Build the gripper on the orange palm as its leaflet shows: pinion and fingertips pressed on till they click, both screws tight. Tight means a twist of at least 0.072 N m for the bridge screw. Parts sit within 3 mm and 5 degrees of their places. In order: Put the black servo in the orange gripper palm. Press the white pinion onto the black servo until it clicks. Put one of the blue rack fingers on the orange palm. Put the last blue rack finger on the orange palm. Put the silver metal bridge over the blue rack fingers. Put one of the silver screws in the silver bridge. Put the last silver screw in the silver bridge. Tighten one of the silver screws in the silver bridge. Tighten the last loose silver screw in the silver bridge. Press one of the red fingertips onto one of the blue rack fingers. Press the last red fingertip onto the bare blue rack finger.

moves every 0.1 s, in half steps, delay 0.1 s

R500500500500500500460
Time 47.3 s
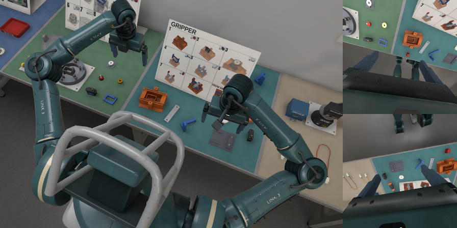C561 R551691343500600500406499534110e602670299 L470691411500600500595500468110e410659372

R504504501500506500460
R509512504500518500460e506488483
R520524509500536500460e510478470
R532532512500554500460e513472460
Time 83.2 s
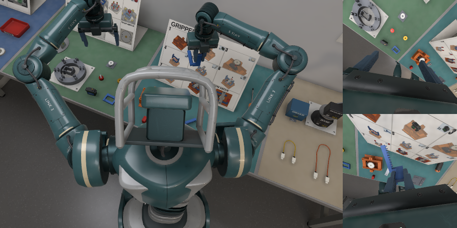C561 R536699419500600500599500515019e599650379 L441691430500600500600500509110e402660369

R461600492499478502500
R463596492499480502500
R467588491499482502500
R473566493502486501500
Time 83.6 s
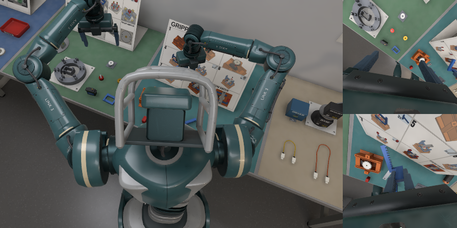C561 R528720418500600499596500529019e595658385 L441691430500600500600500509110e402660369

R483542495502490501500
R492520498
hold
R500500500
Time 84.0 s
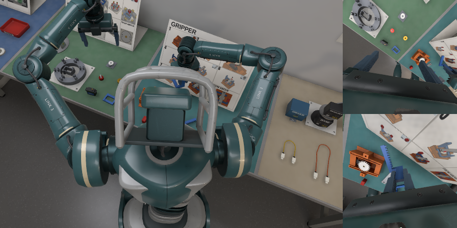C561 R523731417500600500593500536019e592662389 L441691430500600500600500509110e402660369

hold
hold
B499503496
B499508490
B500514482
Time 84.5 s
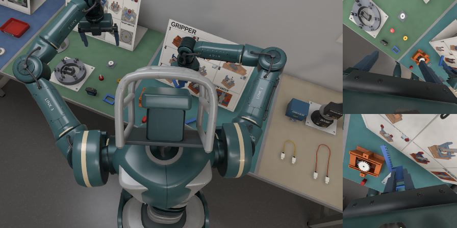C561 R524731416500600500593500536019e592663388 L441691430500600500600500508110e402660370

B500519475
B500523469
B500527463
B500531458
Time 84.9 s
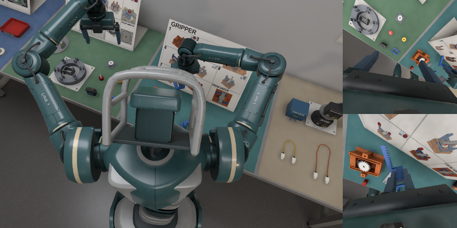C561 R524731414500600500596500528019e589663379 L443691434500600500600500500110e398660379

B500534454
B500536452
B500538450
B500537451
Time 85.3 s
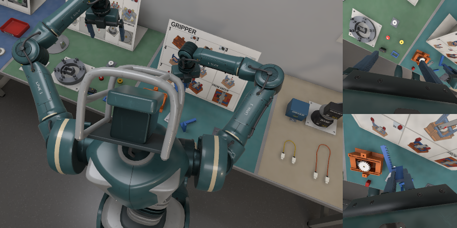C561 R524731410500600500599500517019e586663368 L446691439500600500599500488110e396660388

B500537451
B500535452
B500533456
B500530460
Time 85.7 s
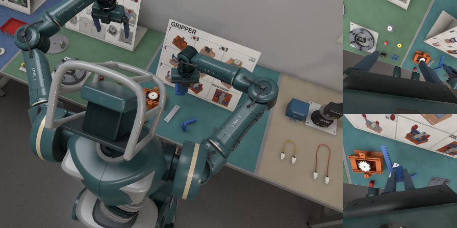C561 R524731405500600500600500502019e578663355 L451691446500600500597500474110e393660402

B500527464
B500522470
B500517477
B500512484
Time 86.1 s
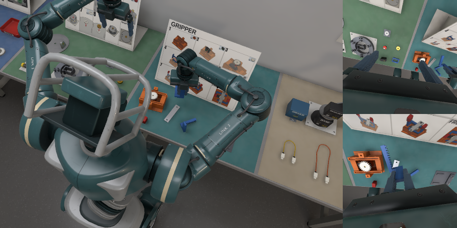C561 R523731402500600500600500491019e572663346 L455691450500600500593500464110e393660413

B500506491
hold
hold
hold
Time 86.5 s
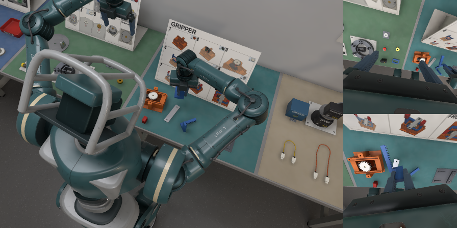C561 R523731401500600500599500488019e570662344 L456691451500600500592500461110e394660416

hold
R496500501500490500500 L485502496e481492493
R489502503500478500500 L466504489e462490488
R478504505500460500500 L437504479e434498483
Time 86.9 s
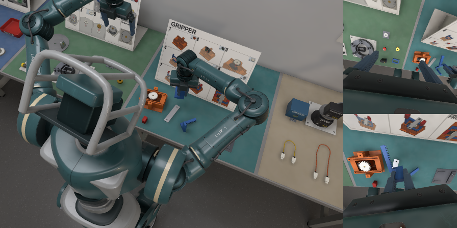C561 R523731401500600500600500491019e570663344 L455691451500600500592500461110e392659416

R469506506500446500500 L416508472
R463508509500436500500 L405508469
R463508509500430500500 L409508470
R463508509500428500500 L430506475498498501500
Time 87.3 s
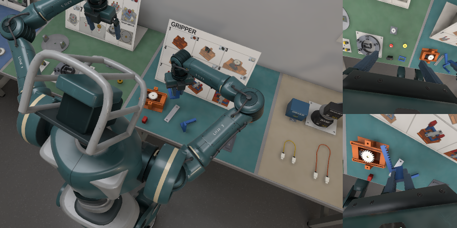C561 R517732402500600500596500527019e567664348 L439693445500600501592500461110e376661411

R463508509499426502500 L455504484
R460508510499426502500 L477502492
R461508508501428502500
R465510507502434501500e478506521
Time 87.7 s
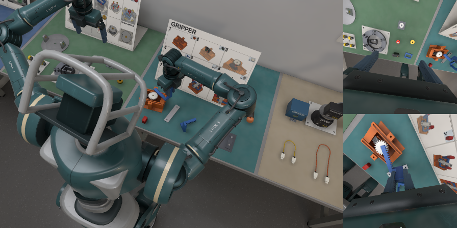C561 R509734404500600500568500573019e563667354 L428693442500600500592500462110e366664407

R471512507500442500500
R478510507500460500500
R487508503500476500500
R494504500
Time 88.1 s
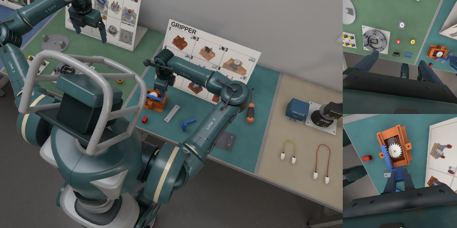C561 R502736406500600500533500594019e559669358 L428693442500600500592500462110e366664407

hold
R500500500500500500500
hold
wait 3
R502508501501498502500
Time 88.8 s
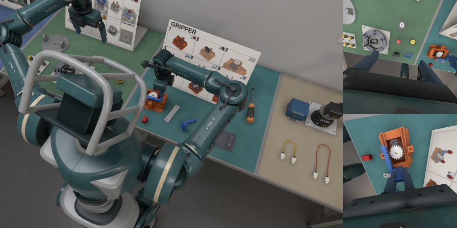C561 R501737406500600500529500596019e558669358 L428693442500600500592500462110e366664407

R504514501501496504500
R504518499501496504500
R502516499501498504500
R500512500
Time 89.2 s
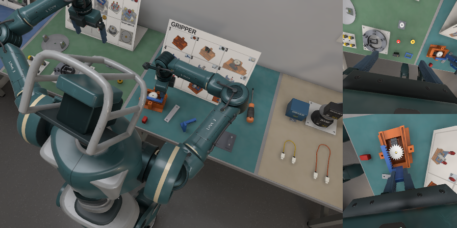C561 R502740406498600501527500596019e560671358 L428693442500600500592500462110e366664407

R500510500
R500508500
R500506500
R501502502
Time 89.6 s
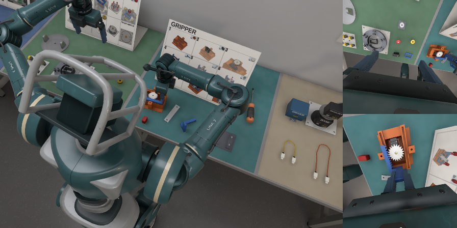C561 R502742406497600501527500596019e560673357 L428693442500600500592500462110e366664407

R501500504
hold
hold
hold
R500502500501500498500
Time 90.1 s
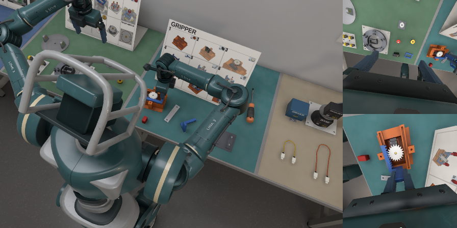C561 R502742406497600501527500596019e560673358 L428693442500600500592500462110e366664407

R498502499501500496500
R498502499499500496500
R498502499499500496500
R500502500499500496500
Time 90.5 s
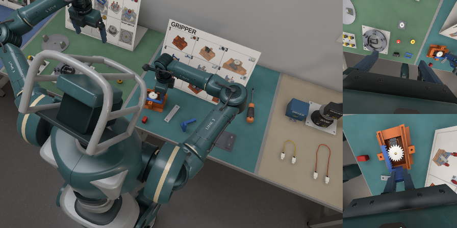C561 R502742406499600501527500596019e559673358 L428693442500600500592500462110e366664407

R500500500499500498500
R500500500
hold
hold
R500502500
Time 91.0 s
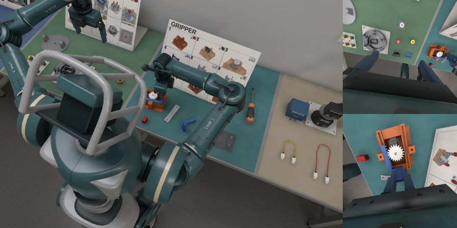C561 R502742406501600500527500596019e558672359 L428693442500600500592500462110e366664407

R500504500500500500514
R500502500500500500511
hold
R500500500
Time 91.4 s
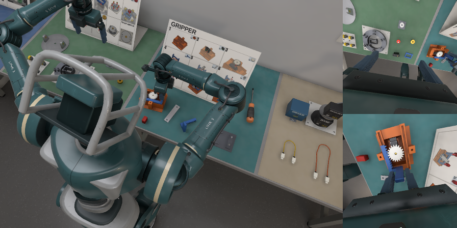C561 R502743406501600500527500596030e558673359 L428693442500600500592500462110e366664407

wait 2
R500488500
R500474500
R503456497500502500500
R507448489500508500500
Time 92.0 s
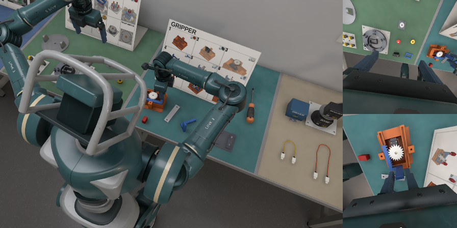C561 R502739406501600500527500596030e558671359 L428693442500600500592500462110e366664407

R519454476500520500500
R532476457500532500505
R545498437500548500500e552484445
R553514423500558500500e556492436
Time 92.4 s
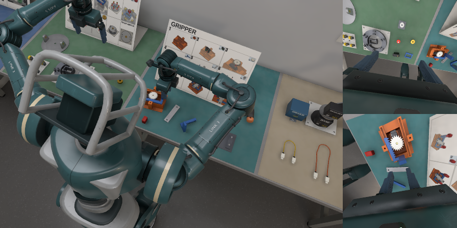C561 R507732399500600500544499590035e563667353 L428693442500600500592500462110e366664407

R559522416500562500497e559500426
R559526416500562500500e558506420
R556524422500558500500e549510422
R550522428500554500500e543514424
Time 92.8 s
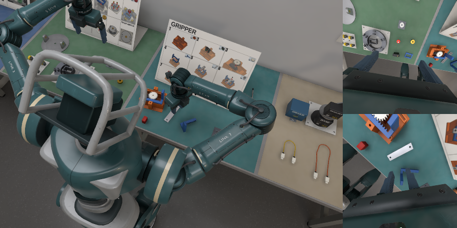C561 R519736382500600501578499562032e575666338 L428693442500600500592500462110e366664407

R539516446498540499500e530512442
R526510465498526499500e519506459
R512504485500512500500
R503502495500504500500
